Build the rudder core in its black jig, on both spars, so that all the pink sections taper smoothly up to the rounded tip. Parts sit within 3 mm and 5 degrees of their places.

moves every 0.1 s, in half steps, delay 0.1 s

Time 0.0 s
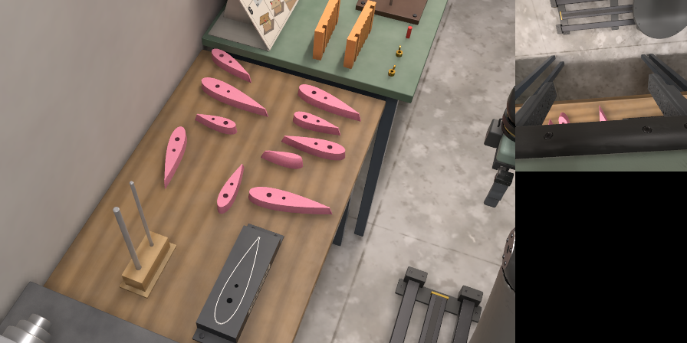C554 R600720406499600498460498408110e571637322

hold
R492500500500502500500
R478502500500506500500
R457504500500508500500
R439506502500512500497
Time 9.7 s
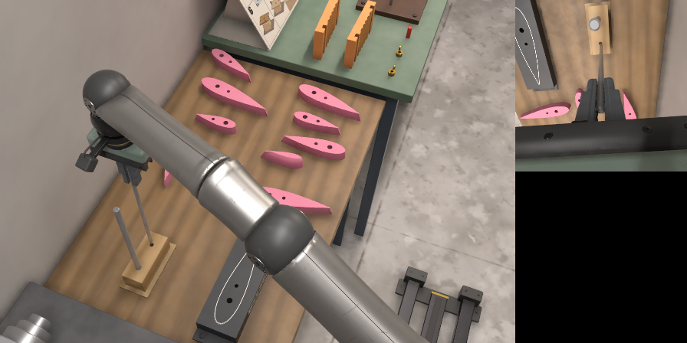C554 R435734413497600499408497540007e502686355

R500490500
R500490500
R500494500
hold
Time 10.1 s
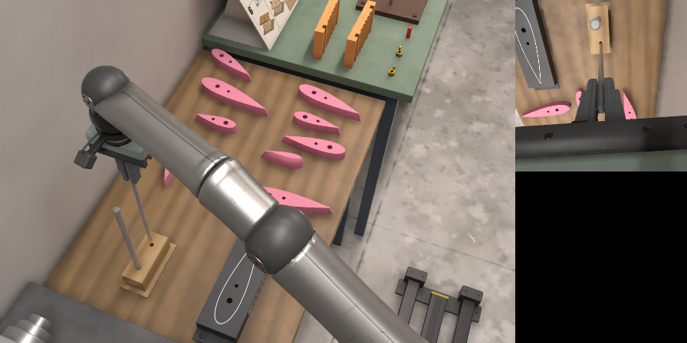C554 R435732413497600499408497540007e502687356

hold
R511500494
R524500485
R540496476
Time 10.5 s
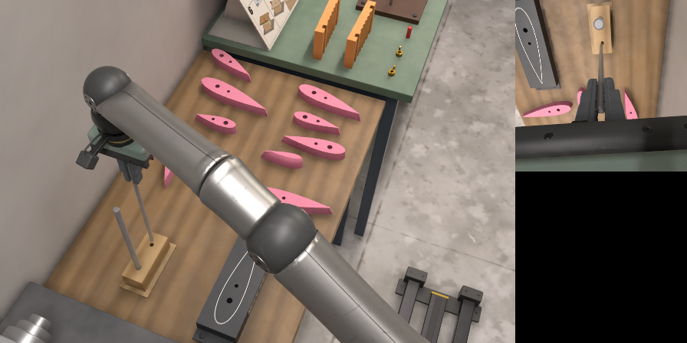C554 R438732411497600499408497540007e504680353

R551500470
R562500465e555418459
R568500462
R570500462
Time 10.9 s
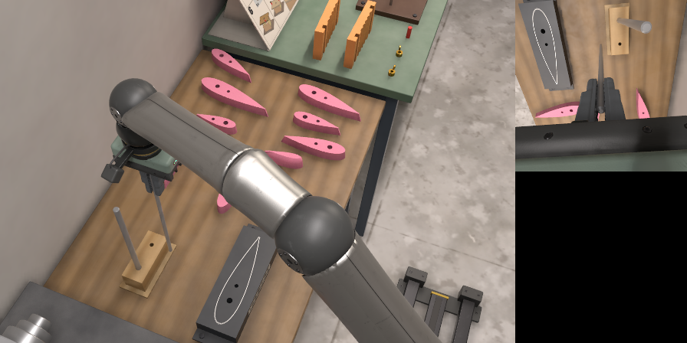C554 R451732404496600499408497540007e516662344

R568500462502500498500
R568502464
R568504464
R569508466
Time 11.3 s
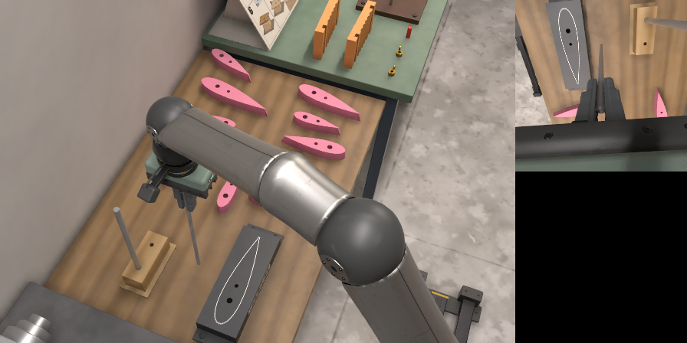C554 R466733395497600500408497540007e527650334

R565514467
R556520473
R545520481
R532516488
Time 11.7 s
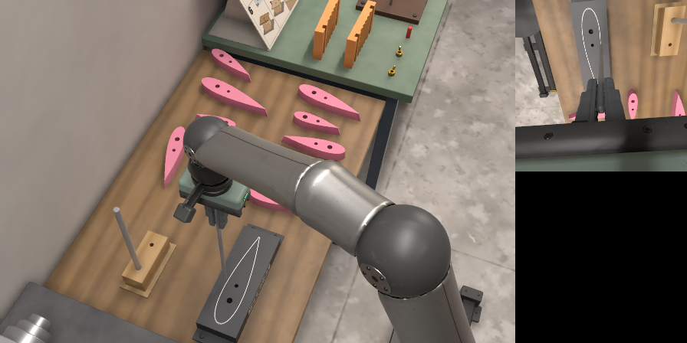C554 R479737389497600500408497540007e536645329

R521510492
R511504496
hold
hold
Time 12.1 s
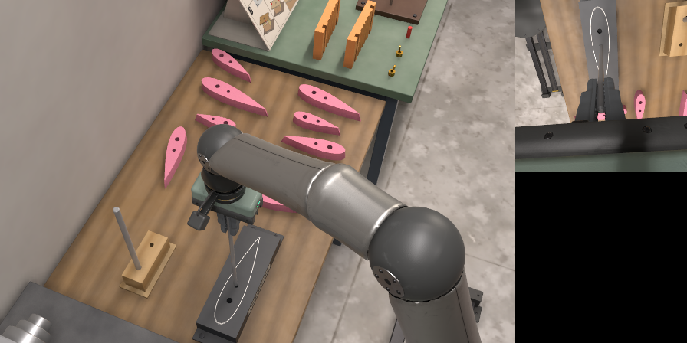C554 R482739388497600500408498540007e538644328

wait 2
R500502500
R500504500
R500506500502500500500
R500508500
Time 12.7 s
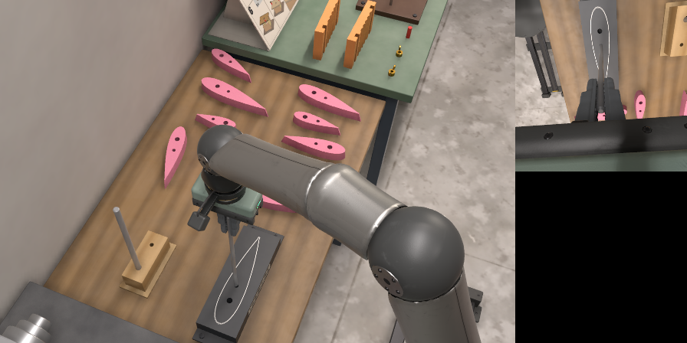C554 R482739388497600501408497540007e537644328

R502510500
R502512500
R500510500
R500510502
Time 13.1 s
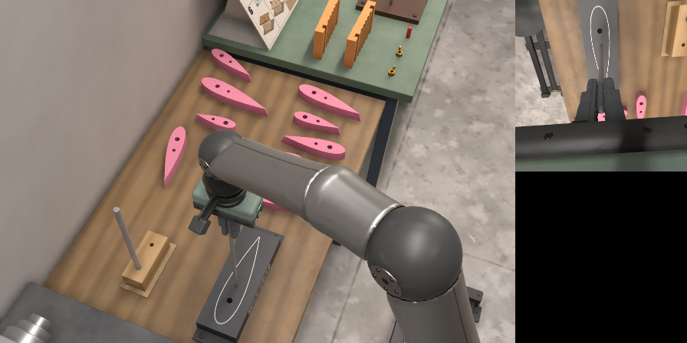C554 R482742388497600501408497540007e537644328

R500510502
R500510502
R500510500
R500510500
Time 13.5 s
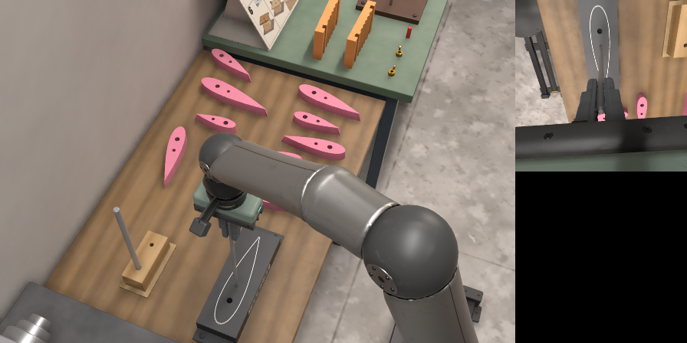C554 R482744388497600500408497540007e536645329

R500510500
R500510500
R500510500
R500510500
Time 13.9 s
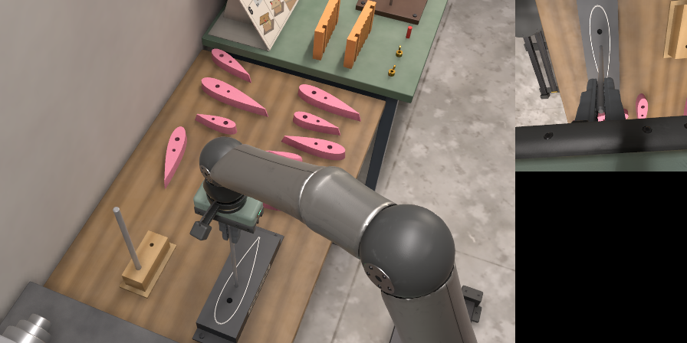C554 R482746388497600501408497540007e535645329

R500510500
R500510500
R500510500
R500500500
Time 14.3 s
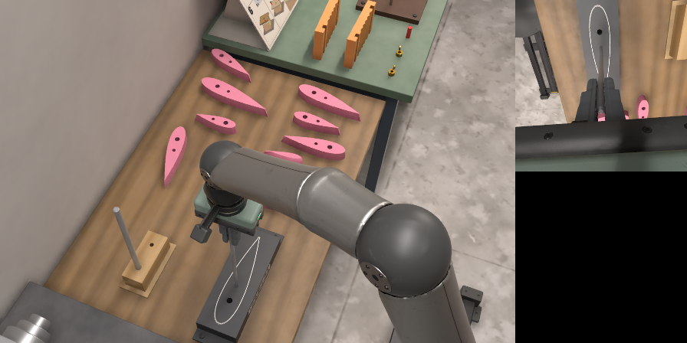C554 R482748388497600501408497540007e535645330

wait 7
R500502500
R500504500
R500506500
hold
R500508502
hold
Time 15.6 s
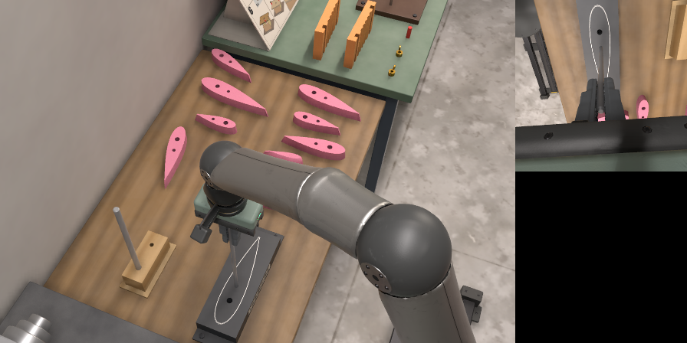C554 R482748388497600501408497540007e535645330

R502508500
hold
hold
hold
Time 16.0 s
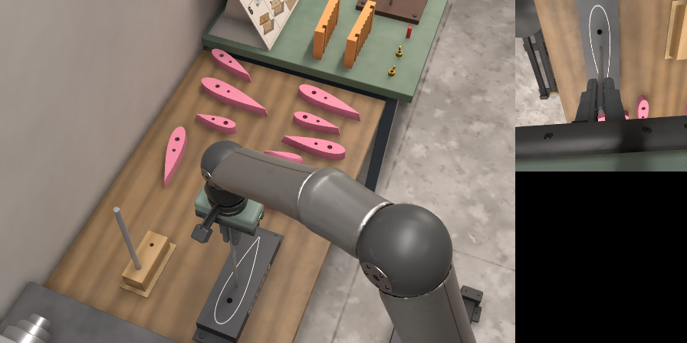C554 R482748388497600501408497540007e535645330

R500506500
R498504500500500500514
R498502500500500500513
R500500500500500500533
R500496500
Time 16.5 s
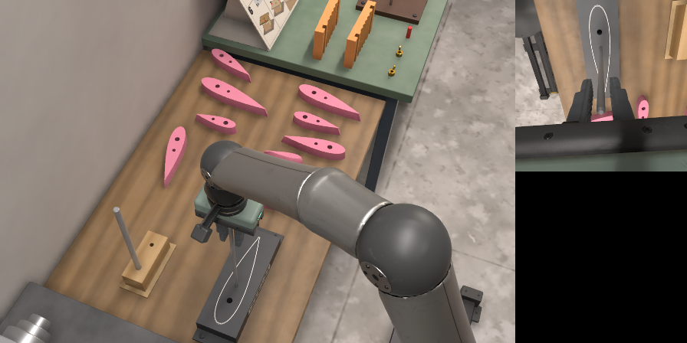C554 R482748388497600501408497540020e535645330

R500494500
hold
hold
hold
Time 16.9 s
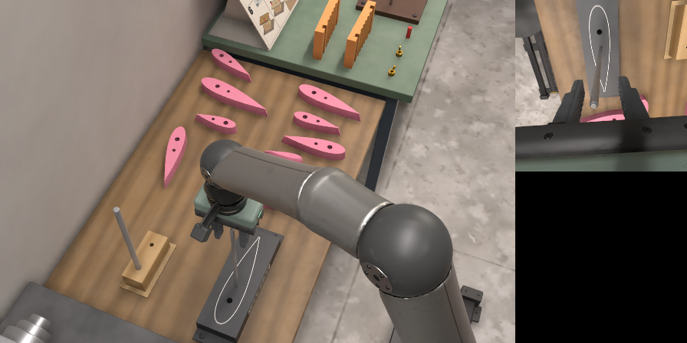C554 R482747388497600501408497540040e535645330

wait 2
R500486500500500500503
R500470500500500500509
R499454496
R493442495
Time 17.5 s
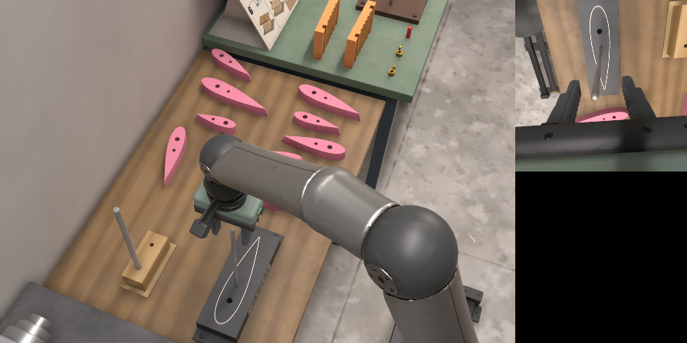C554 R482743388497600501408497540049e536645329

R473444495
R447456500
R429476504
R422492509500500500504
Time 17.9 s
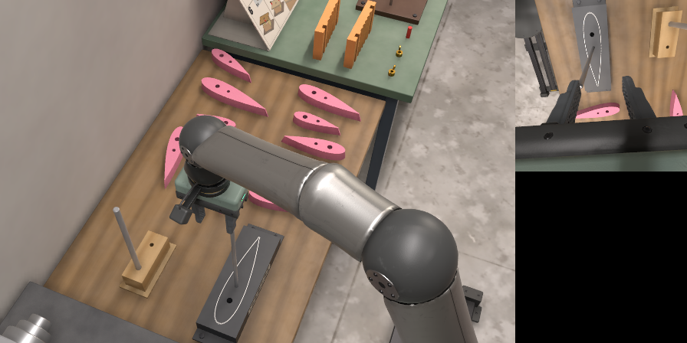C554 R471731388497600501408497540049e533646328

R419500512
R417502514500500500497
R418500516
R416500519
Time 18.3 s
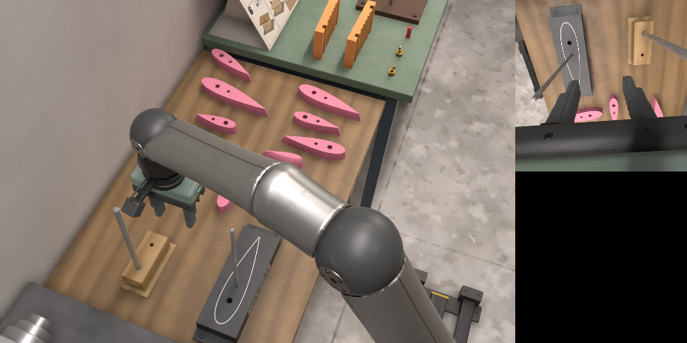C554 R455731391498600500408498540050e524652333

R416500519
R418504520
R430508518
R444512515
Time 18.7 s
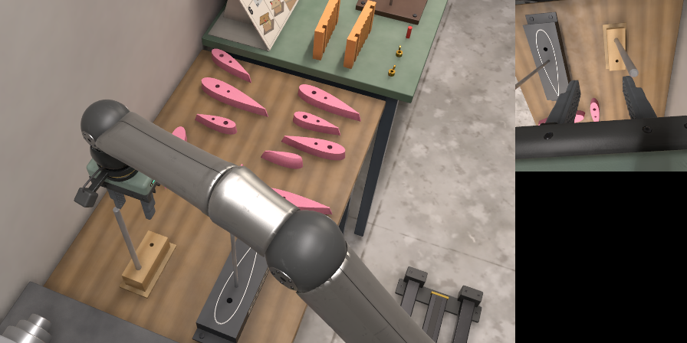C554 R436732395498600500408498540050e507669342

R462512512
R475508509
R489502504
R496502501
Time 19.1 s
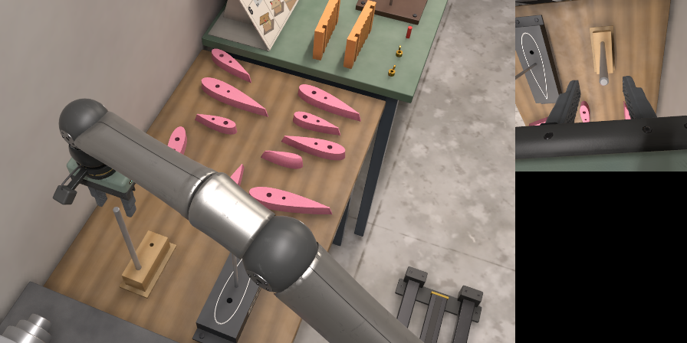C554 R429733397498600501408498540050e502676345

hold
R500500500
R500500500500500500497
R500508502500500500507
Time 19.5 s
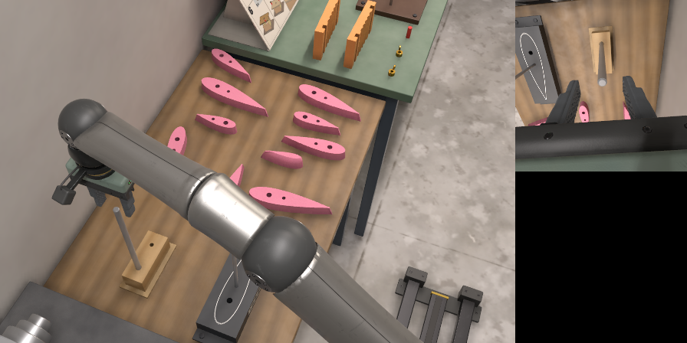C554 R429734397497600501408497540047e502676345

R498522502500500500493
R498536502
R498544500500500500491
R500544500
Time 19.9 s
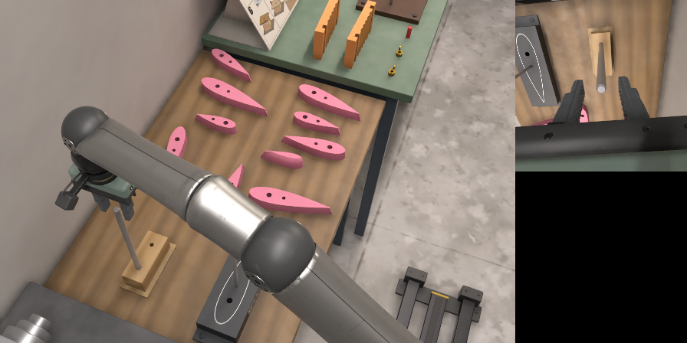C554 R429741398497600501408497540034e501677345

R500540500500500500496
R502530500
R502520500
hold
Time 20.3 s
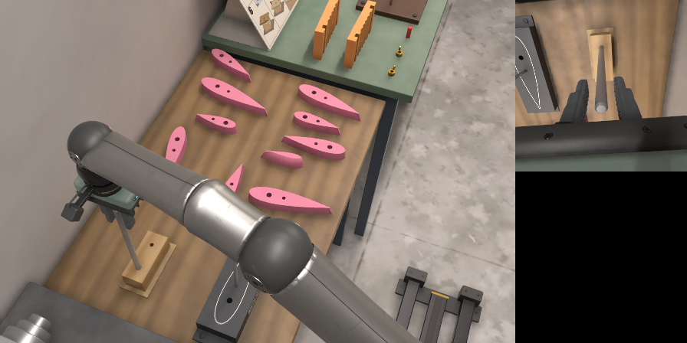C554 R429748398498600500408498540030e501678345

R498502500
hold
hold
R500500500500500500470
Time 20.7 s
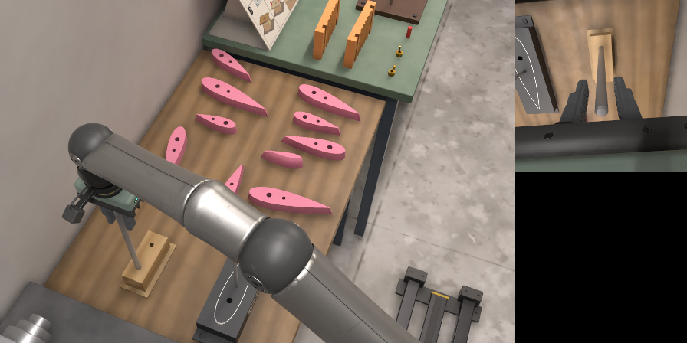C554 R429748398497600501408497540030e501678345

hold
hold
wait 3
R500498500
R500492502
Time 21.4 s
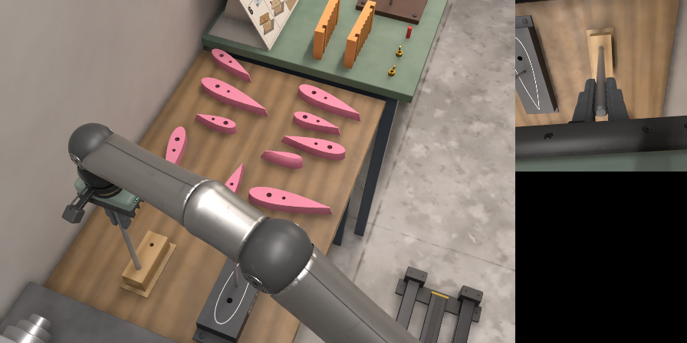C554 R429748398497600500408497540011e501678345

R500488502
R500486500
R500486500
R500488500
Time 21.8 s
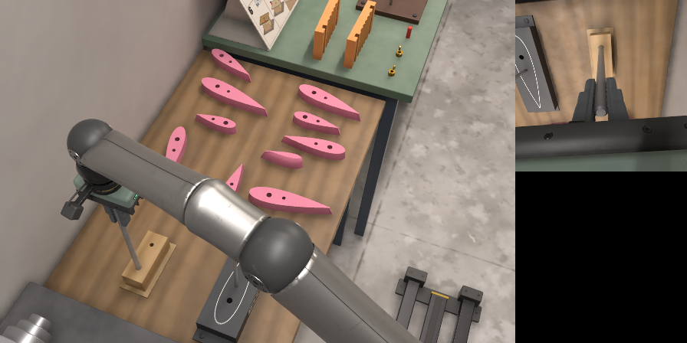C554 R429745398497600500408498540011e501678345

R500488500
R500488500
R500488500
R500488500
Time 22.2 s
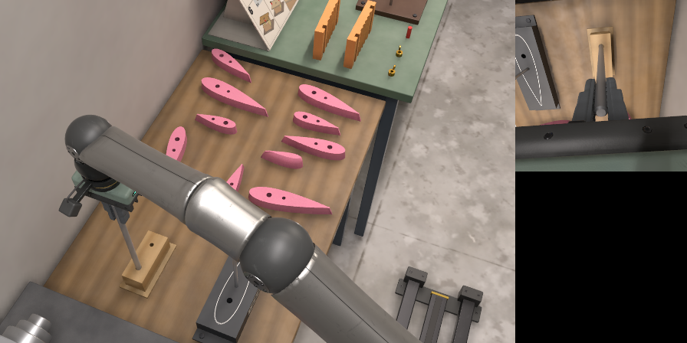C554 R429743398497600500408497540011e501677345

R500488500
R500488500
R500488502
R500488502
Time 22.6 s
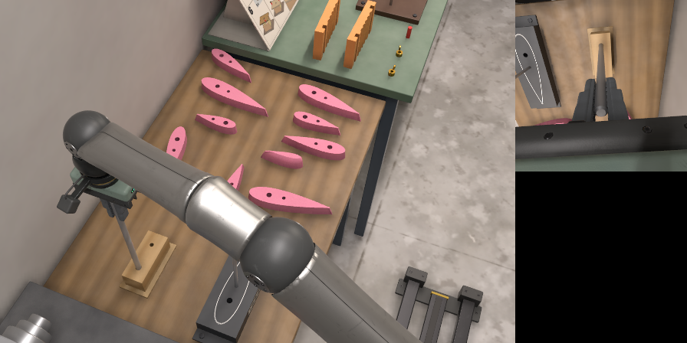C554 R429740398497600500408497540011e501677345

R500490500
R500490500502500500500
R500488500
R500488500
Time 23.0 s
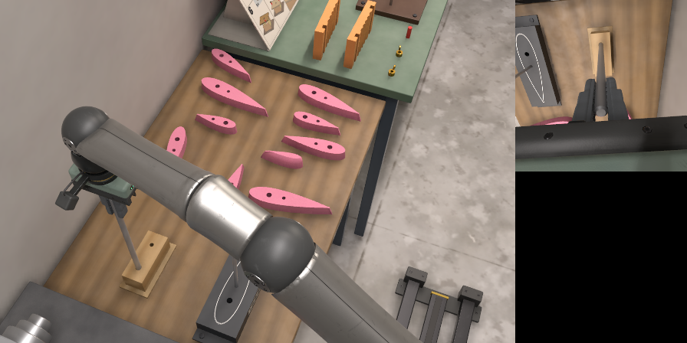C554 R429738398497600501408497540011e501677345

R500490502
R500490500
R502488500
R502488500
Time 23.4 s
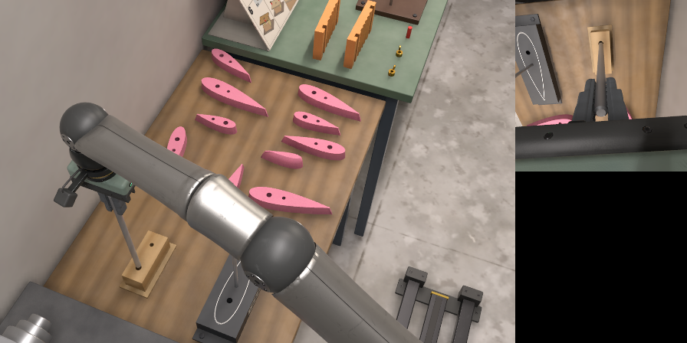C554 R429735398498600501408497540011e501677345

R500488500
R500490498
R500492498
hold
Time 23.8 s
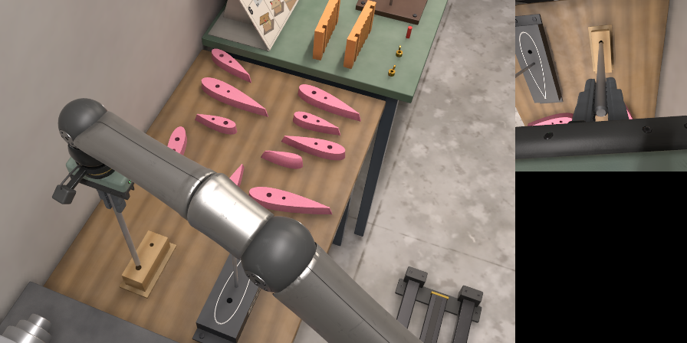C554 R429733398497600501408497540011e502677345

hold
hold
R502500500
R511500496
R525500491
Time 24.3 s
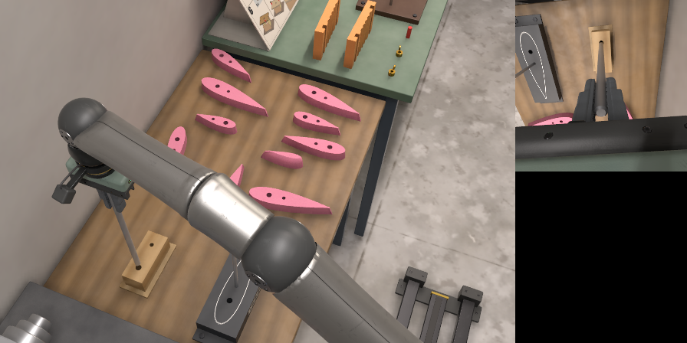C554 R430733397498600501408497540011e502675344

R540498486
R551498482
R563498479
R571500478
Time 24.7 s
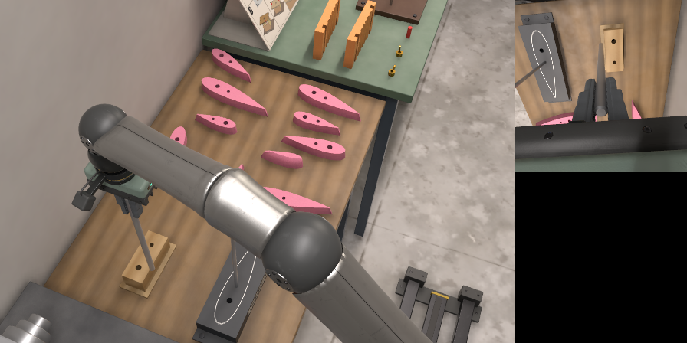C554 R441733393497600501408497540011e511663338

R573502475
R572502474
R572500474
R574502473
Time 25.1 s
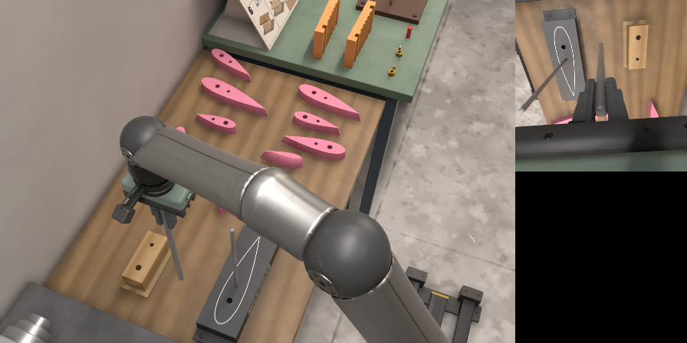C554 R456734388497600501408497540011e521654333

R575506475
R571512476
R561514480
R549514482
